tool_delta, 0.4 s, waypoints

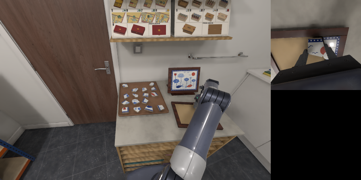R 527 631 559, 0 100 0, 98 0 18, 58. Base. Camera 1492, 0 63 77, 100 0 0

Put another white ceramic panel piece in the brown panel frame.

R501500503500500500490 B500500500
